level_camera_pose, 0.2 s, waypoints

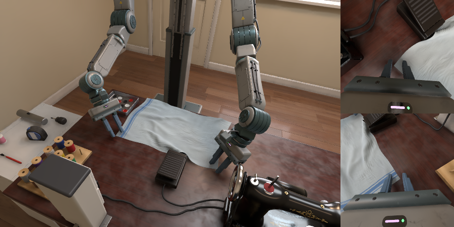R -180 579 514, 45 75 -48, -73 0 -68, 28. L 190 580 375, -38 91 -18, -42 0 91, 28. Camera 597, 4 68 74, 100 -5 0
R455645378545575452427500432028 L547645344462591482458500591028

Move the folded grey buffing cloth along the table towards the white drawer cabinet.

R456645379545575452427500432014 L547646345462591483459500591014
